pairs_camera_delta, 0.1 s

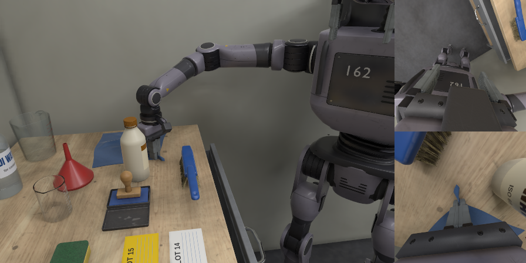R -144 79 953, 2 90 43, -63 35 -69, 3. L 350 -207 608, 3 90 44, -79 -25 57, 94. Camera 1395, -3 -90 -44

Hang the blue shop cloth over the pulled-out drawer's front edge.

R: position x=+0 y=+2 z=+2 rotation rx=+0.1 ry=+0.0 rz=-0.2 grip=+2 | L: position x=-1 y=+0 z=+0
